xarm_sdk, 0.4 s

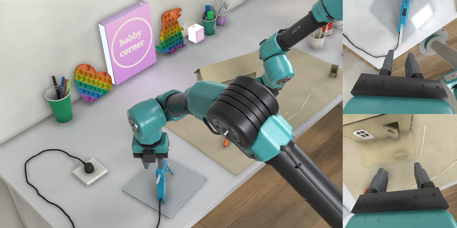R 669 -270 114, 49 -22 -85, -43 -90 -1, 64. L 650 285 220, 9 -11 -99, -79 -62 0, 30. Camera -161 956 1278, 56 -52 -65, -73 -68 -8
right.set_servo_cartesian([669.2, -270.3, 113.9, -179.3, -32.2, -25.7])
right.set_gripper_position(582)
left.set_servo_cartesian([649.6, 284.5, 220.2, -179.8, -8.0, -51.8])
left.set_gripper_position(274)

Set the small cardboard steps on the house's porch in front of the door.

finish()
